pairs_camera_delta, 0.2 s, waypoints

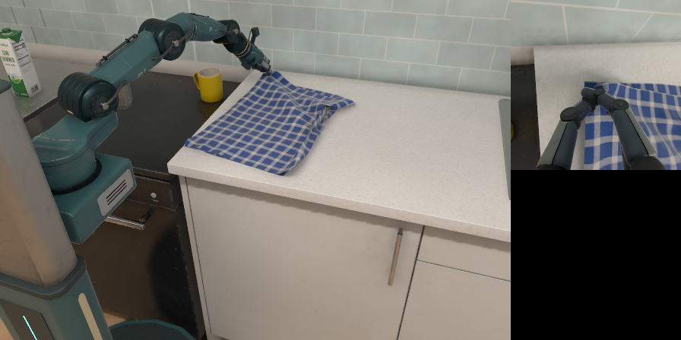R 34 -320 1449, 53 30 80, 82 7 -57, 0, tips 0 6 120, 10 -12 117, -10 7 126. Camera 699, -4 -81 -58

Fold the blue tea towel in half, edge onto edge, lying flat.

position x=+2 y=+9 z=+11 rotation rx=+0.0 ry=+0.0 rz=-0.1 grip=+1 thumb thumb_x=+0 thumb_y=+20 thumb_z=-17 index index_x=+0 index_y=-9 index_z=-6 middle middle_x=+0 middle_y=-29 middle_z=-17
